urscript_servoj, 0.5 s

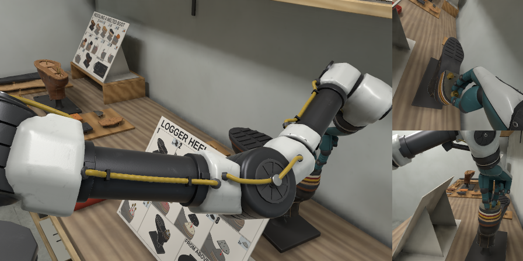R joints 45 58 56 67 -86 -45, 473 -636 238, -1 0 -100, 94 33 -1, 10, tips 14 33 124, 24 59 126, 6 59 125, -10 40 63, -21 40 57. Torso joints 405. Base. Camera -270 -427 658, 89 9 -44, 12 -99 4
servoj([0.7836, 1.0092, 0.9846, 1.1776, -1.5054, -0.7909])
rq_move(227)
set_thumb([0.014, 0.033, 0.124])
set_index([0.024, 0.059, 0.126])
set_middle([0.006, 0.059, 0.125])
set_ring([-0.010, 0.040, 0.063])
set_little([-0.021, 0.040, 0.057])
set_torso([0.405])
set_base([0.000, 0.000, 0.0000])

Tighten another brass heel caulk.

servoj([0.3774, 1.1146, 1.4266, 0.9146, -1.2441, 0.2377])
rq_move(255)
set_thumb([0.016, 0.046, 0.120])
set_index([0.023, 0.053, 0.124])
set_middle([0.006, 0.054, 0.123])
set_ring([-0.010, 0.040, 0.058])
set_little([-0.021, 0.040, 0.053])
set_base([0.000, 0.000, 0.0001])
